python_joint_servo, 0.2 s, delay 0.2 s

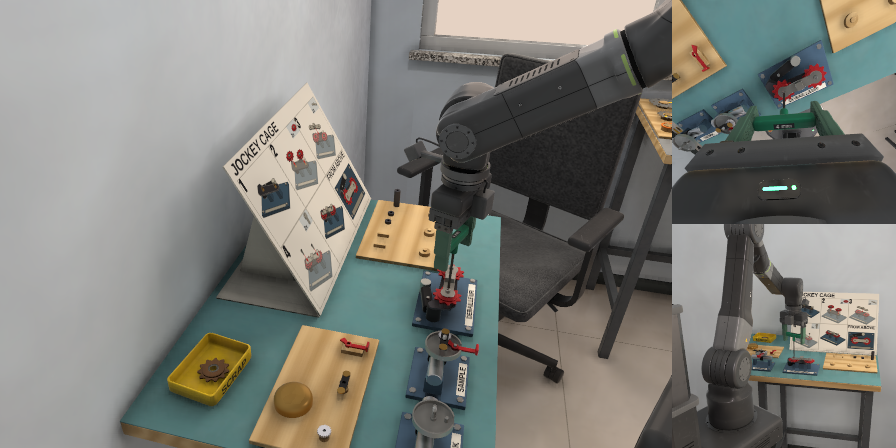R joints -20 30 94 0 57 -166, 499 90 138, -1 -1 -100, 11 -99 0, 75. Torso joints 424. Base. Camera 152 750 635, 57 -63 -53, -74 -68 1
arm.servo_j([-0.348, 0.521, 1.633, -0.003, 0.994, -2.903])
arm.gripper.move(0.075)
torso.move(0.424)
base.move(0.000, 0.000, 0.000)

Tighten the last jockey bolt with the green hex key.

arm.servo_j([-0.351, 0.532, 1.640, -0.003, 0.976, -2.901])
arm.gripper.move(0.065)
